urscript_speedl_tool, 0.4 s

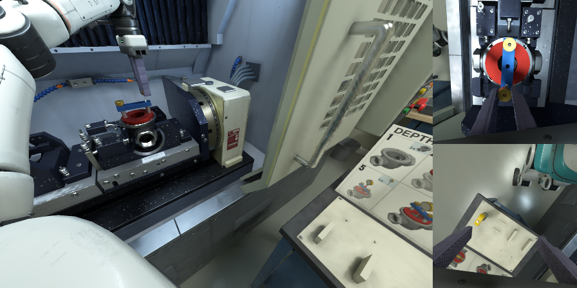R 368 121 -30, 0 100 0, -85 0 52, 128. L -264 163 545, 0 100 -1, -67 0 74, 25. Base. Camera 1387, 0 60 80, 100 0 0

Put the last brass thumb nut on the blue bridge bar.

speedl(in_tool([0.000, 0.000, 0.000, 0.00, 0.00, 0.00]), a=5) # right
rq_move(0) # right
speedl(in_tool([0.000, 0.008, 0.001, 0.00, 0.00, 0.00]), a=5) # left
rq_move(255) # left
set_base([0.000, 0.000, 0.000])
